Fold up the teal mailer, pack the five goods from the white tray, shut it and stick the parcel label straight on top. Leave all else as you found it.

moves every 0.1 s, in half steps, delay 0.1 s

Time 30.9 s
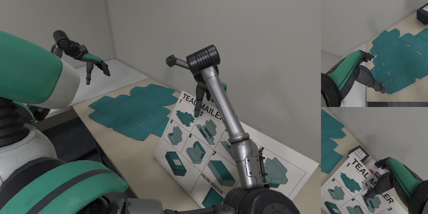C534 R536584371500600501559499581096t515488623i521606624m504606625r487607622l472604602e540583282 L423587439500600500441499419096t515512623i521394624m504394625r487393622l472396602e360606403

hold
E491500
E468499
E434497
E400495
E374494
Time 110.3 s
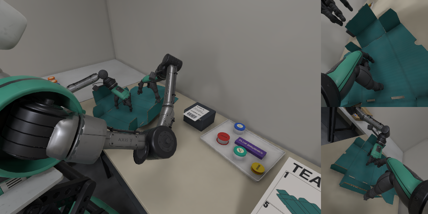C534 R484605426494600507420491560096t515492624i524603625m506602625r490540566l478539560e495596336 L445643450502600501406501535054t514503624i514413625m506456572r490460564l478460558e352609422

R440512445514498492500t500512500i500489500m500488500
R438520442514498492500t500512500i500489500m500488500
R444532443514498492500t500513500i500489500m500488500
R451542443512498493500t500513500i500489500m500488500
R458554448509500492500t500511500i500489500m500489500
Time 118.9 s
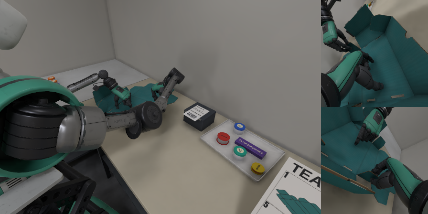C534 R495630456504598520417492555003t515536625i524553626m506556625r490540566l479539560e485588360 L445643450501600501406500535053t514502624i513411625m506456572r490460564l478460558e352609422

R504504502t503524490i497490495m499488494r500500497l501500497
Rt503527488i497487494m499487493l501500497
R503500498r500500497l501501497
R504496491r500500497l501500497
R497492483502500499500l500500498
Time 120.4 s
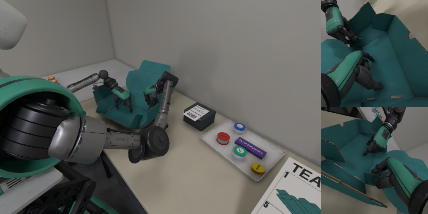C534 R486628440502598517417492556000t511540623i523553625m504552624r490542556l478541551e489600342 L445642450501600501407501536053t513501624i516410625m506456572r490460564l478460558e352608422

R490534487485498509500
R496538493487498506500
R499542498t507524489i495483492 L495534503
R501548502 L496502505
R505552504 L496462505
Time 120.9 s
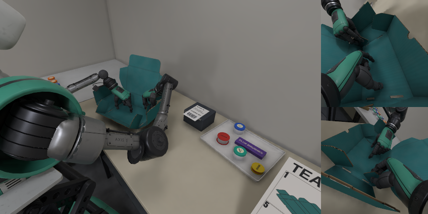C534 R483632437497599510418492556000t517541623i527554626m504551624r490543556l478542551e488601342 L445642449500600501407500536052t512500624i515409625m506456572r490460564l478460558e352608422

R506542506t500524489i492487494m501490495 L500420504
L501402502t500501500i500499500m500500502r500500502l501500501
L501432502t500501500
Ri496485494
L503500505l500501501
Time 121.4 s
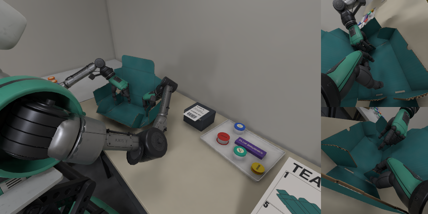C534 R483635437497599511417492556000t517542623i523555626m507552624r490543556l478542550e488601342 L444625450500600501406500535051t515498625i515408625m506456574r490460566l479460559e353604426

hold
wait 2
L504504502
L506504501
hold
hold
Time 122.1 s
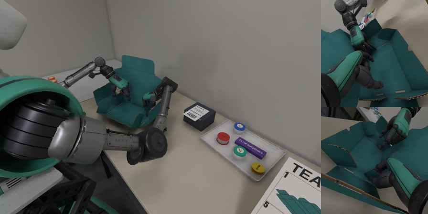C534 R483635437497599511417492556000t518542623i522555626m507552624r490543556l478542550e488601342 L445625449500600500406500535051t515498625i515408625m506456574r490460566l478461560e354604426

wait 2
Lt500503500i502496500m499500508
Lt500507500i505491500m498491529
Lt500511499i506489500m499463546
Lt500510498i506494500m500441539
Li505495499m502455520
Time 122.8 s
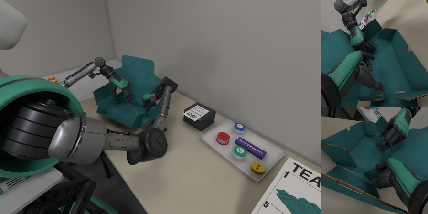C534 R483635437497599511417492556000t518542623i522555626m507552624r490543556l478542550e488601342 L445625449500600500406500535084t515509624i521397625m504423622r490460566l478461560e354604426

Lt500503499m502474502
Lm501489500
Li500499500
L499500503t500492502i500505501m500504500
L473488498506496494500t500486502i500511501m500511500
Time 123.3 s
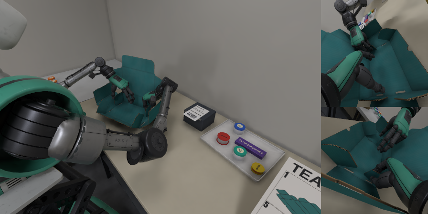C534 R483635437497599511417492556000t518542623i522555626m507552624r490543556l478542550e488601342 L444625449500600500406500535096t515510623i524396625m506396625r490460566l478461560e354604426

L442472494513492490500t500484501i500512500m500511500
L423466489516490488500t500488500m500512500
L417470488516490488500t500490500i500508500m500512500
L416480486516488488500t500488500i500512500m500512500
L421490486517488489500t500487500i500512500m500512500
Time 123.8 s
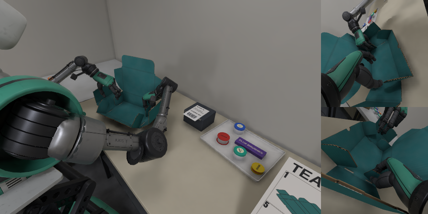C534 R483635437497599511417491556000t518542623i522555626m507552624r490543556l478542550e488601342 L426617446510598516404506527059t515489625i524414626m506416625r490460566l478461560e330608421

L450516491512492493500t500490500i500511500m500511500
L481542500t500492500i500511500m500506500
L500550504t500491500i500512500m500508500
L505542504t500490500i500513500m500511500
L504526502t500489500i500513500m500512500
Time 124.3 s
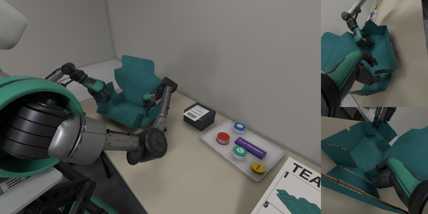C534 R483635437497599511417491556000t518542623i522555626m507552624r490543556l478542550e488601342 L419625445513597521403508524027t515474625i524433626m506431626r490460566l478461560e319610414

L502514503t500490500i500506500m500512500
L502508503t500496500i500506500m500506500
L502508503t500498499i500503499m500502499
L502508503t501488496i499508498m500506497r500500498l501499498
Lt500496499i499502499m500502499r500500499l501500500
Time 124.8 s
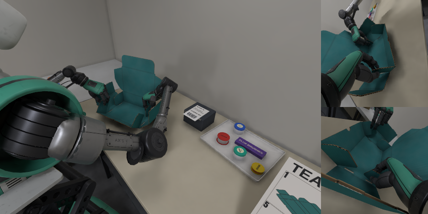C534 R483635437497599511417492556000t518542623i522555626m507552624r490543556l478542550e488601342 L419627445513597521403508524005t515463624i524444625m506442624r490460566l479461560e318611413

L505506504t502486495i498507498m499507497r500500498l500500498
L506504506t504473487i497512495m499514493r500500497l500500497
Lt506462477i497518491m499520489
Lt506464478r500500497l501499497
Lt507464478i498517491m498520489r500500497
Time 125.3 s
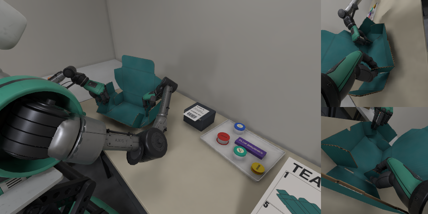C534 R483635437497599511417492556000t518542623i522555626m507552624r490543556l478542550e488601342 L419627445513597521403507524000t513459622i520448623m505444624r490460562l479460556e319611413

Ll501499498
Lm499520488r500499497l500499498
L505504504498500501500l500500498
L512508511495500503500
L521516522490500504500r500499498l500499498
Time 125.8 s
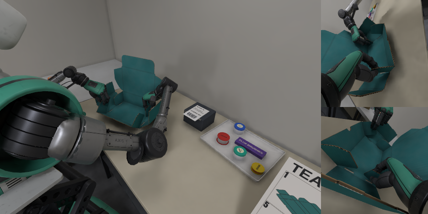C534 R483635437497599511417492556000t517542623i522555626m507552624r490543556l478542550e488601342 L419628446513597520403507524000t514458622i523449623m507444624r490459558l479460553e320611414

L521520527486500504500
L518522524482500504500
L513522525479500504500i497515492m498521487r500499499
L513524525477500505500
L515530528475500506500
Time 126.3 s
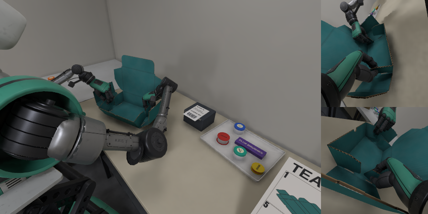C534 R483635437497599511417492556000t517542623i522555626m507552624r490543556l478542550e488601342 L423630451510599504403509524000t513458622i520448623m506444625r490458556l478458551e328610418

L518536529471500506500
L515536528471500506500
L510536524475498506500t510466479i500517491m499522486r499499499
L508534516486498504500
L504534507
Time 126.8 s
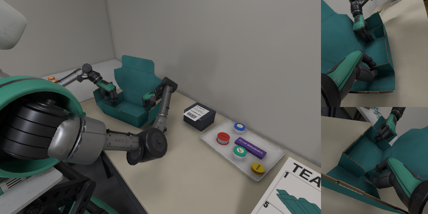C534 R483635437497599511417492556000t517542623i522555626m507552624r490543556l478542550e488601342 L426635456506598482403510521000t513457621i521448623m506444625r490457556l478458551e338609422

L504534502
L503542501t508466479i498517492m498520488
L503542501499500503500
hold
hold
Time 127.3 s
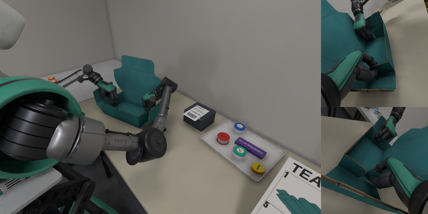C534 R483635437498599511417492556000t517542623i522555626m507552624r490543556l478542550e488601342 L426636456507598482403511521000t513457621i524449623m506443625r489457556l478458551e338609422

R506526501t501513495i499491497m499494497
R506522501t500501500i500499500m500499500
R506516501t500499500i500501500m500501500
R505510504t500499500i499502500m500501500
R505496504t500499500i499502500m500502500
R502482503t500501500i500500499m500499500
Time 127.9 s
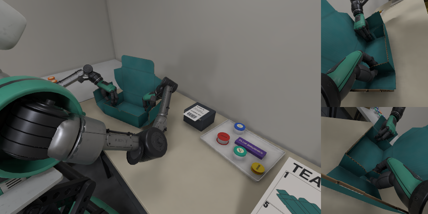C534 R483635437497600509417493556002t517539624i522557626m507554625r490543556l478542550e488601343 L426636456507598482403511521000t513457621i524449623m506444624r489457556l478458551e337609422

R501452502t500496500i500505500m500505500
R501426497500500504500t500497500i501503500m500504500r500499502l500499501
R508418486509502511500t499490500i501508500m500509500r501496503l501497503
R516430476517504520500t499489501i501509500m500511501r500499505l501497506
R526438470520506525500r500499503l501499504
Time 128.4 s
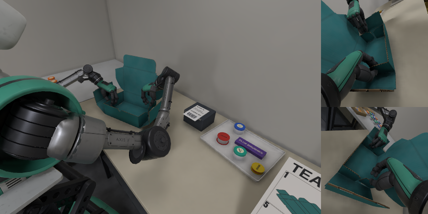C534 R484617433490598515419483556019t516530624i523564626m507564625r490541559l479539554e492599339 L426636456507598483403511521000t513457621i524449623m506444624r489457556l478458551e337609422

R534444467521506527500r500501505l500500502
R542456465520508528500l500500502
R546474464520508528500
R552496463520508528500m499500500r500500502
R554516462520508528500l500500502
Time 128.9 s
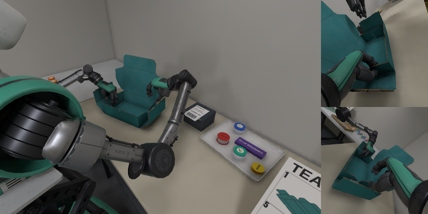C534 R493606423470589535430454555028t515525625i523569626m507569626r490541564l478539557e493603327 L426636456507598483403511521000t513457621i524449623m506444624r489457556l478458551e337609422

R551536461517510527500r500499501
R546550460517510527500r500499501
R541560463519510526500l501500501
R536562466519512526500
R525564473519512526500
